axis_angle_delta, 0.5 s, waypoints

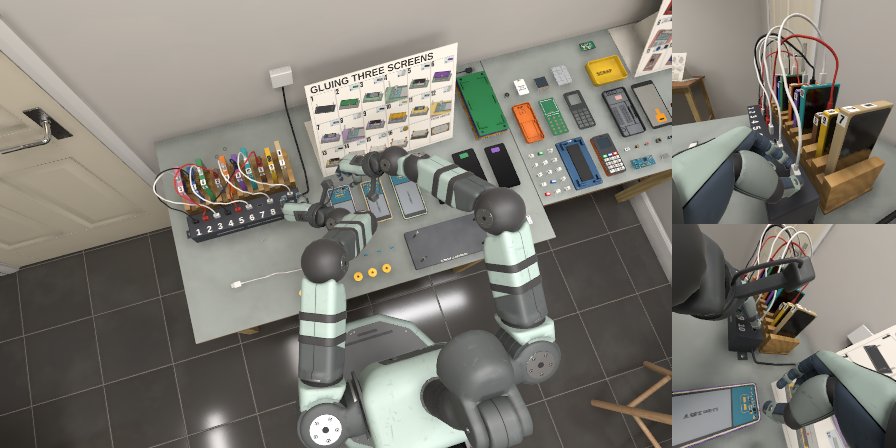R 597 -2 118, -12 12 -98, 74 67 -1, 11, tips 12 23 104, 13 56 105, 5 36 62, -8 34 55. L 608 157 90, 74 1 -67, 2 -100 1, 6, tips 12 -25 105, 13 -50 106, 6 -37 57, -8 -35 50. Base. Camera 199 172 1253, 25 -9 -96, -28 -96 2

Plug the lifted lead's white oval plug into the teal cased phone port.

right gripper: 1.1; thumb: 0.0 0.0 0.0; index: 0.0 0.0 0.0; middle: 0.0 0.0 0.1; ring: 0.0 -0.1 0.0
left position: 0.0 -0.1 -0.1; rotation: -0.45 0.67 0.59 0.5; gripper: 0.0; thumb: 0.0 -0.5 -0.1; index: 0.0 0.6 -0.2; middle: 0.0 0.0 0.0; ring: 0.0 0.0 0.0
base: 0.0 0.0 0.0
